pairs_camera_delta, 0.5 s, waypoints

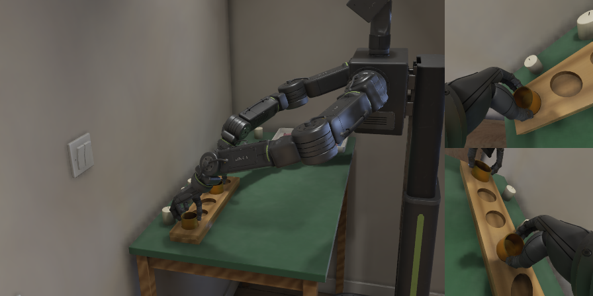R -26 117 1669, 6 95 30, -94 16 -29, 42, tips 12 9 104, 20 65 105, 5 63 105, -9 36 47, -19 35 42. L -102 201 1456, 5 93 36, 98 2 -19, 43, tips 13 -6 105, 20 -62 105, 5 -62 105, -9 -35 47, -18 -35 43. Base. Camera 749, -5 -94 -35

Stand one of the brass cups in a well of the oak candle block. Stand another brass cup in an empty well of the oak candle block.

R: position x=+1 y=+8 z=+3 grip=-15 thumb thumb_x=+1 thumb_y=+16 thumb_z=-2 index index_x=-1 index_y=-10 index_z=-2 middle middle_x=+0 middle_y=-5 middle_z=-1 ring ring_x=+0 ring_y=-1 ring_z=+0 little little_x=+0 little_y=+0 little_z=+0 | L: position x=+1 y=+7 z=+3 grip=-15 thumb thumb_x=+1 thumb_y=-14 thumb_z=-1 index index_x=-1 index_y=+7 index_z=-1 middle middle_x=+0 middle_y=+7 middle_z=-2 ring ring_x=+0 ring_y=+0 ring_z=+0 little little_x=+1 little_y=+1 little_z=+1 | base forward=+0 left=+0 turn_left=+0.0
